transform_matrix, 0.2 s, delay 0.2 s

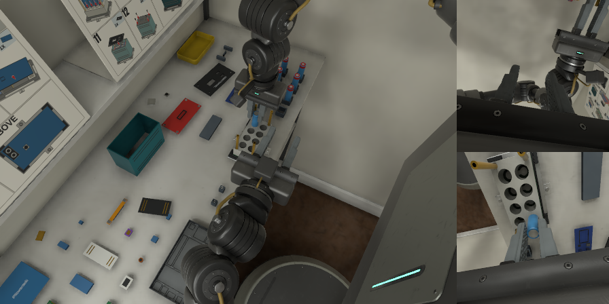R 446 -255 936, 0 1 -100, 99 12 0, 17. L 330 -141 1069, 13 -99 0, 99 13 0, 40. Base. Camera 239 205 1585, 27 -43 -86, -83 -56 2
right matrix: -0.124 0.992 -0.003 0.446 0.992 0.124 0.007 -0.255 0.007 -0.002 -1.000 0.936; gripper: 0.017
left matrix: -0.003 0.992 0.126 0.330 0.000 0.126 -0.992 -0.141 -1.000 -0.003 -0.001 1.069; gripper: 0.040
base: 0.000 0.000 0.000

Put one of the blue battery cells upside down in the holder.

right matrix: -0.125 0.992 -0.002 0.446 0.992 0.125 0.007 -0.256 0.007 -0.001 -1.000 0.926; gripper: 0.009
